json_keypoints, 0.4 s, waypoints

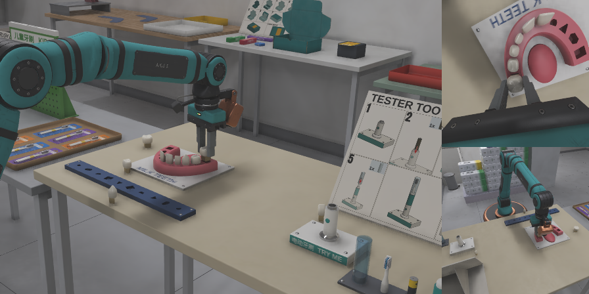R 856 234 866, 1 0 -100, -10 99 0, 31. Camera 93 -993 1404, 52 78 -34, 84 -54 2
{"arm": {"points": [854.9, 234.1, 985.7, 858.5, 208.5, 865.8, 853.2, 258.9, 865.6]}}

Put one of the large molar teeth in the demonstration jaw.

{"arm": {"points": [855.0, 234.7, 979.2, 858.3, 210.9, 859.3, 853.5, 257.6, 859.1]}}
